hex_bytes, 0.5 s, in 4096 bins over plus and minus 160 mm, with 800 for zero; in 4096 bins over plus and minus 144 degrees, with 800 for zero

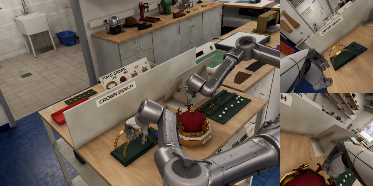R 201 774 1165, -2 100 7, 7 -7 99, 0, tips 18 45 132, 18 57 133, 7 49 68, -11 47 60. L -80 696 800, 0 100 0, 67 0 -74, 34, tips 14 -26 134, 25 -75 135, 7 -75 135, -11 -76 131. Base. Camera 1797, -6 50 86, 99 11 0

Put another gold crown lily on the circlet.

7E681686E800800800FFF800800800800800800800800800800800800800800800800800800AC3800800800800800800800800800800800800800800800
